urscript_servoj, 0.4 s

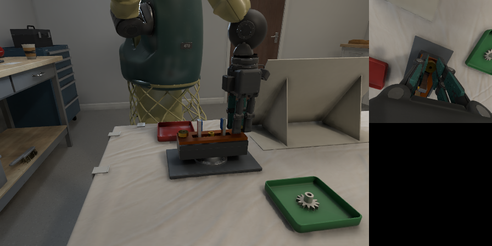R joints 131 14 20 106 -43 -37 148, 725 -151 109, 0 0 -100, 95 -31 0, 21. Torso joints 591. Base. Camera 1126 -552 334, -80 47 -37, 51 86 -1
servoj([2.2943, 0.2358, 0.3517, 1.8499, -0.7475, -0.6402, 2.5901])
rq_move(207)
set_torso([0.591])
set_base([0.000, 0.000, 0.0000])

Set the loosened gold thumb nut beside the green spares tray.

servoj([2.2394, 0.3626, 0.4803, 1.8524, -0.9567, -0.7480, 1.9563])
rq_move(226)
